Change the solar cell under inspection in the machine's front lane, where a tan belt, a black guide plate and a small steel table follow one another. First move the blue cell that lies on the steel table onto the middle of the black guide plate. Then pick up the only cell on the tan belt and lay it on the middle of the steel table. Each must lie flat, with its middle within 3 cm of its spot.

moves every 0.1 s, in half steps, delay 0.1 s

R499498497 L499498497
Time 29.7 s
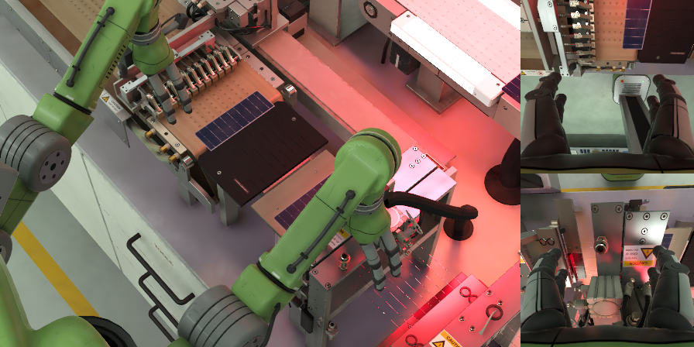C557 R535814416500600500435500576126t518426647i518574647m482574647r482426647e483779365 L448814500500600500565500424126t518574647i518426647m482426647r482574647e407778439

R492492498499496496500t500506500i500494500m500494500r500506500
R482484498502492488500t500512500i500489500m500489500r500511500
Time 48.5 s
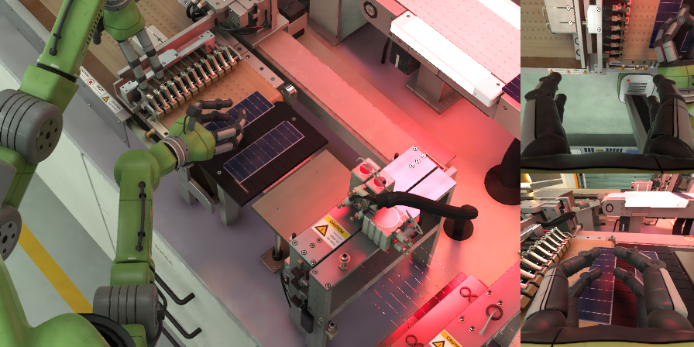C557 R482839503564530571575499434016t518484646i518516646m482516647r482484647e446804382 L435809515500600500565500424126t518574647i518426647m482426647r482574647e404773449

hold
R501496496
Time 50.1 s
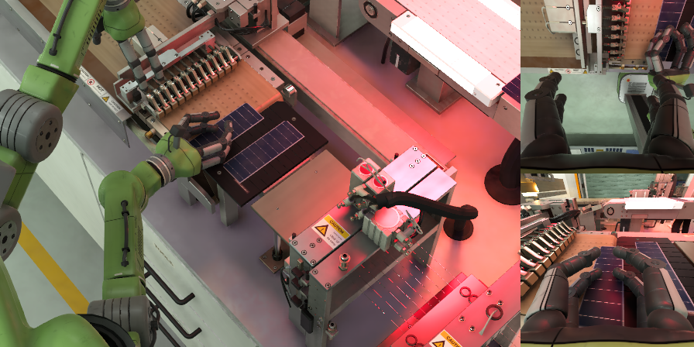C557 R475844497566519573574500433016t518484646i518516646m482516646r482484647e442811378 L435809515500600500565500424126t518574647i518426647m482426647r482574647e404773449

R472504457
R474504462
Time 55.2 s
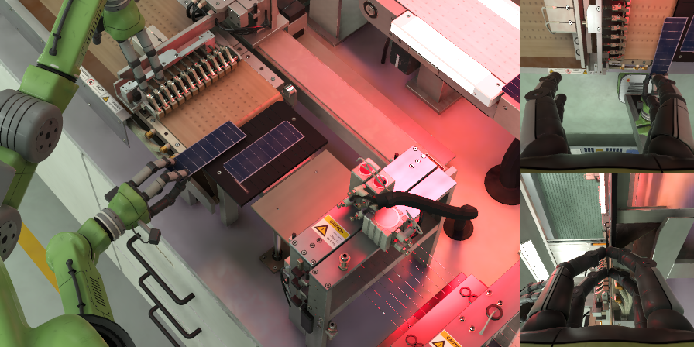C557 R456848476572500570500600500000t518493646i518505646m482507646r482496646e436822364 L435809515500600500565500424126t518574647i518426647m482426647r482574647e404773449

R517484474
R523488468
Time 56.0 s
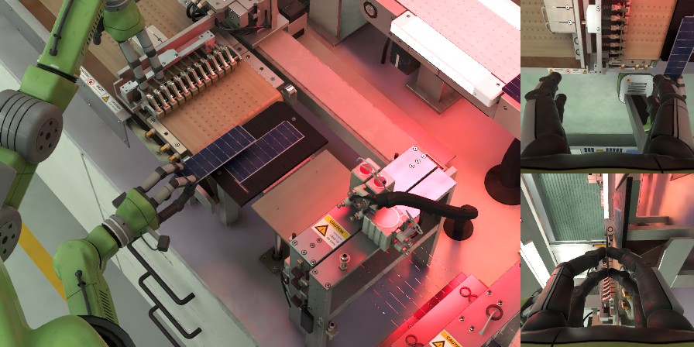C557 R461844470572500570500600500000t518494646i518505646m482507646r482496646e440825355 L435809514500600500565500424126t518574647i518426647m482426647r482574647e404773449

hold
hold
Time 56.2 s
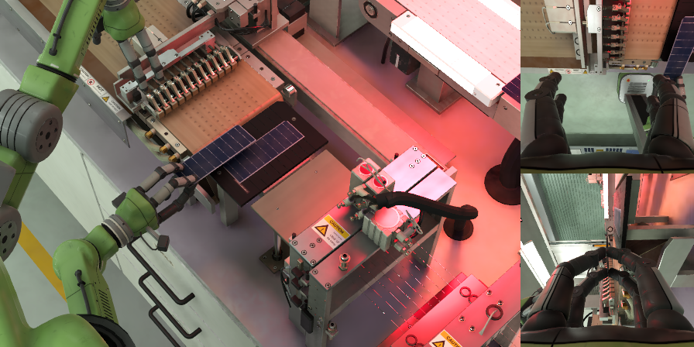C557 R460844470572500570500600500000t518494646i518505646m482507646r482496646e440825355 L435809515500600500565500424126t518574647i518426647m482426647r482574647e404773449

R501498496
hold
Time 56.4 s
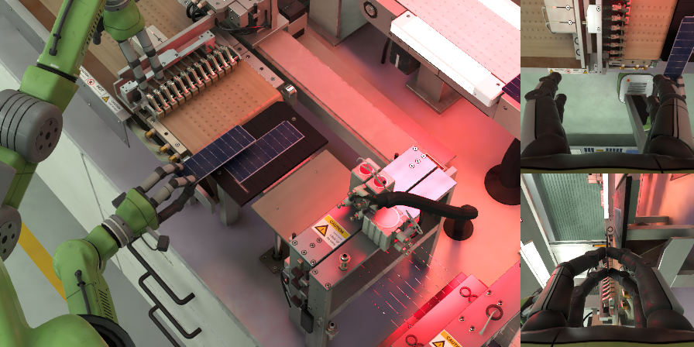C557 R460844470572500570500600500000t518494646i518505646m482507646r482496646e440825355 L435809514500600500565500424126t518574647i518426647m482426647r482574647e404773449

hold
hold
R510498489
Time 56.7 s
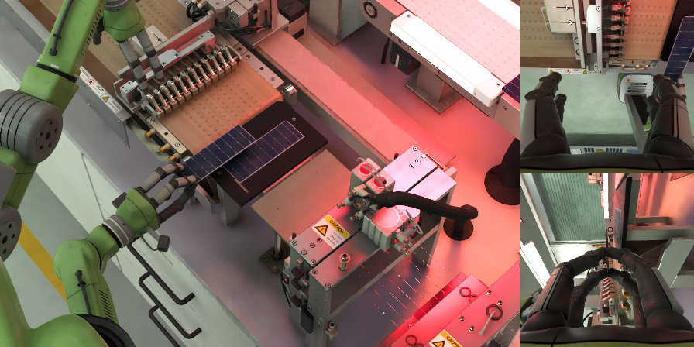C557 R461844470572500570500600500000t518494646i518505646m482507646r482496646e440825355 L435809515500600500565500424126t518574647i518426647m482426647r482574647e404773449

R521500480
R541502465
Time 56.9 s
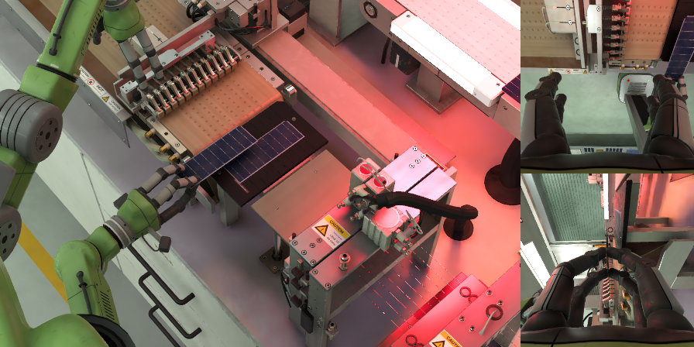C557 R462844469572500570500600500000t518494646i518505646m482507646r482496646e440825354 L435809515500600500565500424126t518574647i518426647m482426647r482574647e404773449

R555502455
R571502443
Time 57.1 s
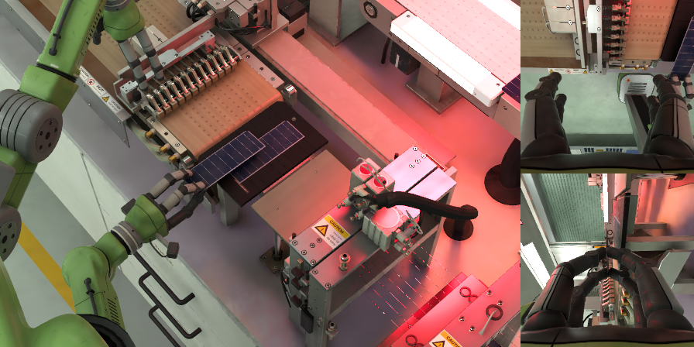C557 R468844464572500570500600500000t518494646i518505646m482507646r482496646e443827347 L435809515500600500565500424126t518574647i518426647m482426647r482574647e404773449

R577502439
R582504434
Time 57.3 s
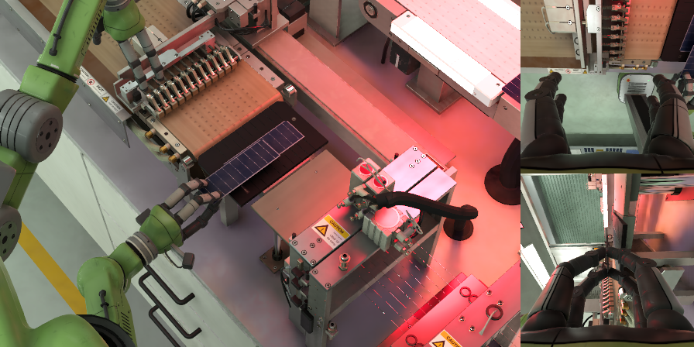C557 R474845460571501570500600500000t518494646i518505646m482507646r482496646e445827344 L435809514500600500565500424126t518574647i518426647m482426647r482574647e404773449

R582504436
R574506440
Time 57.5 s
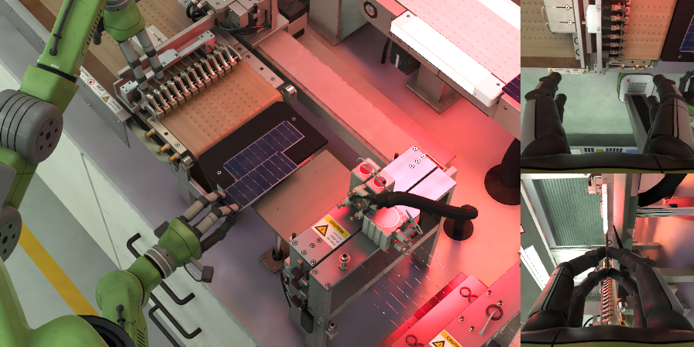C557 R483845453571501570500600500000t518494646i518505646m482507646r482496646e447828336 L435809514500600500565500424126t518574647i518426647m482426647r482574647e404773449

R566508446
R550508457
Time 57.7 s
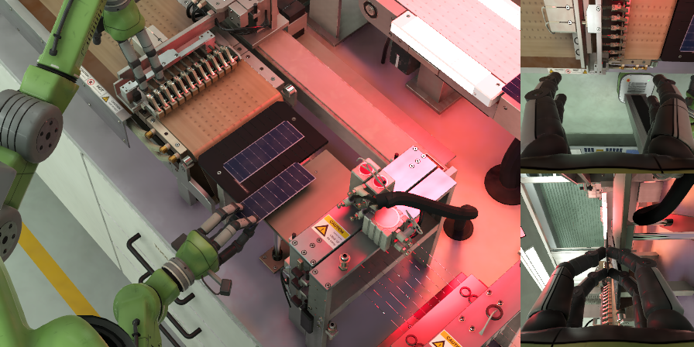C557 R490846447571501570500600500000t518494646i518505646m482507646r482496646e448828329 L435809514500600500565500424126t518574647i518426647m482426647r482574647e404773449

R535508469
R520512483
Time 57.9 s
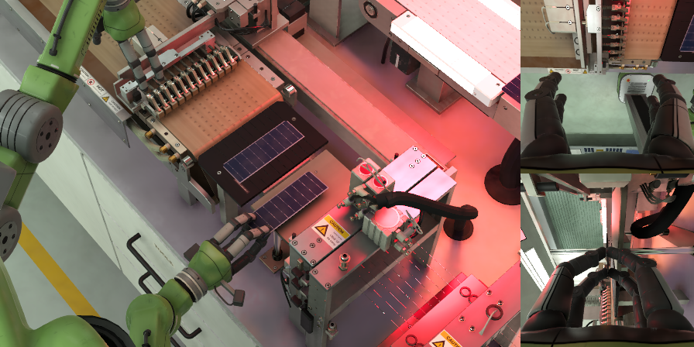C557 R495847443571500570500600500000t518494646i518505646m482507646r482496646e448828325 L435809514500600500565500424126t518574647i518426647m482426647r482574647e404773449

R509518490
R504516495
